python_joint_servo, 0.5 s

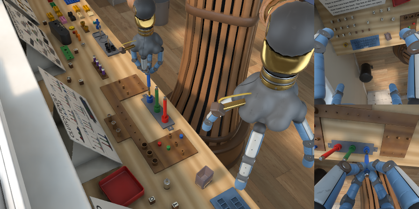R joints -100 -33 55 113 27 -92 -145, 431 -143 198, 0 0 -100, -96 -28 0, 9, tips 0 -13 179, 14 0 178, 0 15 179, -14 0 179. L joints 7 52 3 62 -2 -113 80, 849 358 480, 0 0 -100, 0 -100 0, 195, tips 0 110 179, 110 0 179, 0 -110 179, -110 0 179. Torso joints 632. Camera 1302 361 1020, -61 -33 -72, -45 89 -2
right.servo_j([-1.750, -0.577, 0.961, 1.977, 0.463, -1.610, -2.532])
right.gripper.move(0.009)
right.move_thumb(0.000, -0.013, 0.179)
right.move_index(0.014, 0.000, 0.178)
right.move_middle(0.000, 0.015, 0.179)
right.move_ring(-0.014, 0.000, 0.179)
left.servo_j([0.130, 0.899, 0.045, 1.074, -0.039, -1.970, 1.398])
left.gripper.move(0.195)
left.move_thumb(0.000, 0.110, 0.179)
left.move_index(0.110, 0.000, 0.179)
left.move_middle(0.000, -0.110, 0.179)
left.move_ring(-0.110, 0.000, 0.179)
torso.move(0.632)

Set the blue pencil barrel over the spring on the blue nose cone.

right.servo_j([-1.682, -0.523, 0.937, 1.946, 0.412, -1.610, -2.594])
right.gripper.move(0.000)
right.move_thumb(0.000, 0.001, 0.171)
right.move_index(-0.005, 0.000, 0.166)
right.move_middle(0.000, -0.007, 0.166)
right.move_ring(0.006, 0.000, 0.167)
